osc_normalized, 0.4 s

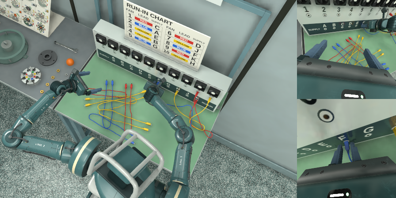R 641 138 58, 71 13 -69, 0 -98 -17, 24. L 415 413 211, 75 -39 -53, -46 -89 0, 110. Base. Camera -140 -139 1593, 40 16 -90, 46 -88 4

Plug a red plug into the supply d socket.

[-0.048, -0.020, 0.056, -0.003, 0.006, 0.000, 0.57, 0.000, 0.000, 0.000, 0.000, 0.000, 0.000, -1.00, 0.000, 0.000, 0.000]
